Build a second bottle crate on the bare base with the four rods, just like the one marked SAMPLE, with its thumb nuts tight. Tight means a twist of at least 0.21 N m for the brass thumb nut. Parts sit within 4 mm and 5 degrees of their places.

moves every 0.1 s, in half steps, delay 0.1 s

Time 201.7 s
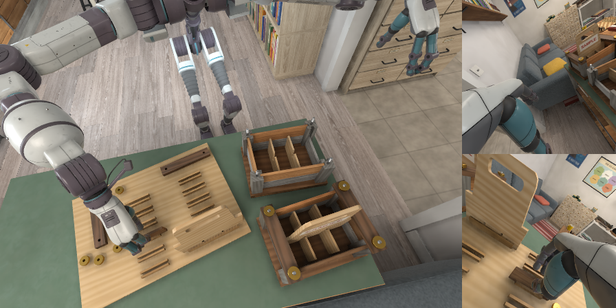C560 R414668285500600500543500410019t521538653i534578655m509578654e322599389 L616618403500600500466500594119t521514652i530370654m506370654e617628521

Re498534499
Re497534501
Re496534502
Re500532500
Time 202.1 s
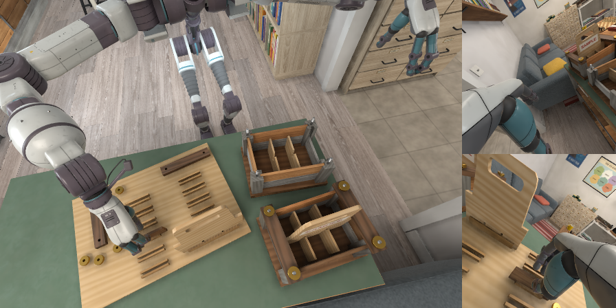C560 R414668285500600500543500410019t521538653i534578655m509578654e322605390 L616618403500600500466500594119t521514652i530370654m506370654e618628521

R502500501e499530502
Re503534499
Re503536499
Re502534501
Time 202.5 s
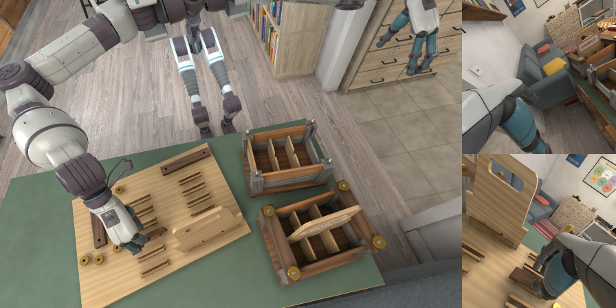C560 R414668285500600500543500410019t521538653i534578655m509578654e322612390 L616618403500600500466500594119t521514652i530370654m506370654e617628521

Re501534503
Re504534500
Re503534502
Re507536500
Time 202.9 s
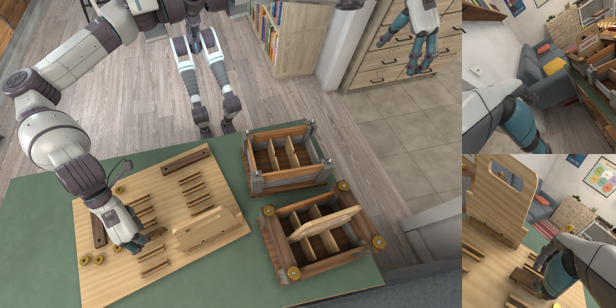C560 R414668285500600500543500410019t521538653i534578655m509578654e322620390 L616618403500600500466500594119t521514652i530370654m506370654e617628521

Re506536501
Re506532501
hold
hold
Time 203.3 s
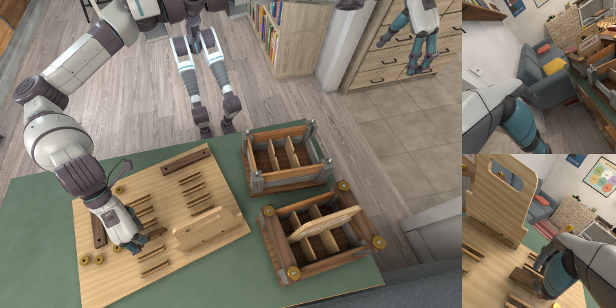C560 R414668285500600500543500410019t521538653i534578655m509578654e323627390 L616618403500600500466500594119t521514652i530370654m506370654e617628521

R500500500
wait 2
R500506500
R499514502500502500500
R499530502
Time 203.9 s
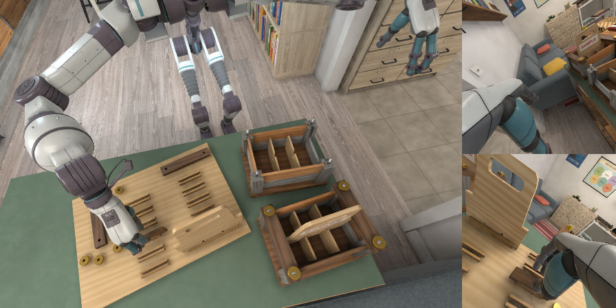C560 R414669285500600500543500410019t521538653i534578655m509578654e323628390 L616618403500600500466500594119t521514652i530370654m506370654e617628521

R499542502t500501500i500498500m500499500
R500546500t500505500i500495500m500496500
R498540499i500495500
R500524500t500504500i500494500m500496500
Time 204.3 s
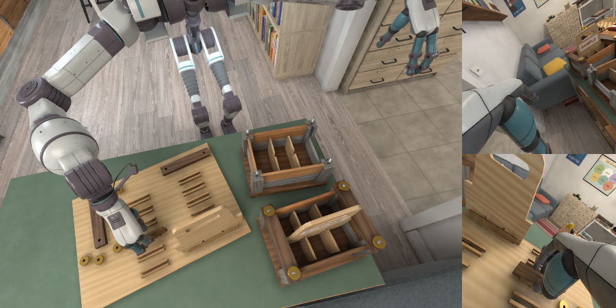C560 R414677285500600500542500409016t521540653i534576655m509577654e323631391 L616618403500600500466500594119t521514652i530370654m506370654e617628521

Rt500504500i500494500m500495500
Rt500504500i500494500
Rt500499500i500499499m500495500
Rt500501499i500497499m499500500
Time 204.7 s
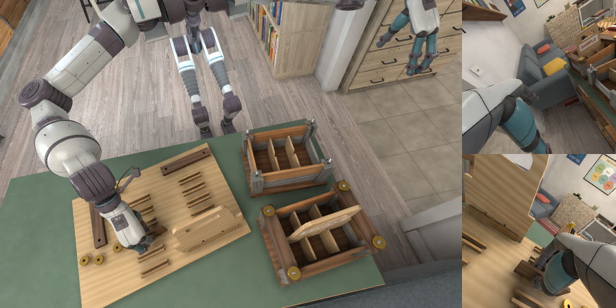C560 R414680285500600500542500409007t521544654i534570655m509571654e323632391 L616618403500600500466500594119t521514652i530370654m506370654e617628521

R500496500t501510497i499494498m499497498
R500476500t502519494i498491497m499495497
R500454500t503523492i497489496m499491496
R500442500i497488496
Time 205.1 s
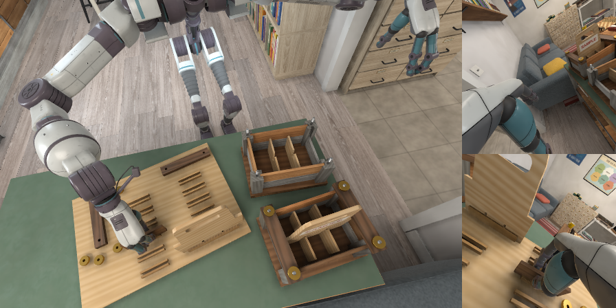C560 R414678285500600500542500409005t521545653i534569655m509570654e323631391 L616618403500600500466500594119t521514652i530370654m506370654e618628521

R500444500502500501500t503520493
R500466500
hold
hold
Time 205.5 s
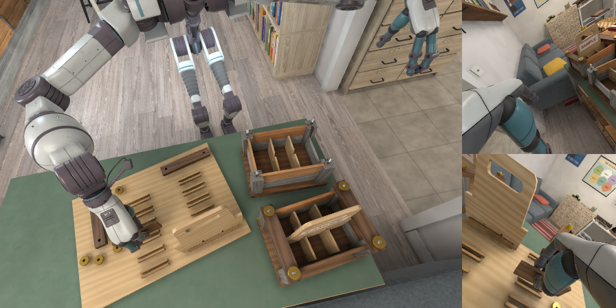C560 R414667285500600500542500409003t521545653i533569655m508570654e324628390 L616618403500600500466500594119t521514652i530370654m506370654e617628521

hold
R512476507500494500500e503488495
R527448513500490500500e505478491
R544418521498484499500
